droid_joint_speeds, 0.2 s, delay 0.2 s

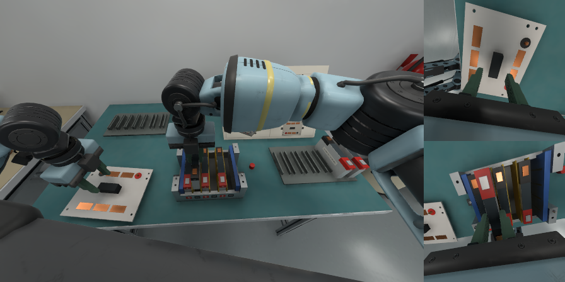R joints 123 -2 -92 88 -82 88 -102, 418 99 136, 1 0 -100, 20 -98 0, 22. L joints 135 88 -111 137 90 -89 144, 323 368 95, -1 -1 -100, 100 8 -1, 46. Torso joints 423. Base. Head 9 48. Camera 184 12 480, 66 11 -74, 16 -99 0

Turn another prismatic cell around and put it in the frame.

[-0.06, 0.00, -0.05, 0.01, -0.06, -0.05, 0.01, 1.00, 0.00, 0.00, 0.00, 0.00, 0.00, 0.00, 0.00, 0.58, 0.000, 0.000, 0.000, 0.00, 0.00, 0.00]
